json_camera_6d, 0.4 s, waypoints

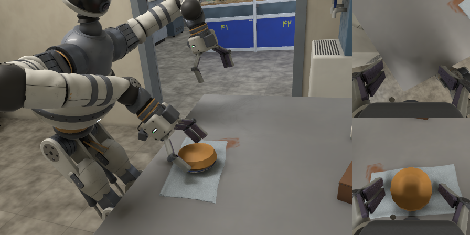R 49 91 768, 72 67 14, -31 50 -81, 120. L 137 -149 1055, 38 88 28, -78 47 -41, 120. Camera 446, -12 -90 -42
{"right": {"position": [0.049, 0.091, 0.768], "rotation": [0.616, -0.541, -0.573, -0.310, 0.503, -0.807], "gripper": 0.120}, "left": {"position": [0.137, -0.149, 1.055], "rotation": [0.492, 0.056, -0.869, -0.781, 0.469, -0.412], "gripper": 0.120}}

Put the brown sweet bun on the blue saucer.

{"right": {"position": [0.004, 0.030, 0.728], "rotation": [0.616, -0.540, -0.573, -0.310, 0.502, -0.807], "gripper": 0.120}, "left": {"position": [0.137, -0.149, 1.055], "rotation": [0.492, 0.056, -0.869, -0.781, 0.469, -0.412], "gripper": 0.120}}
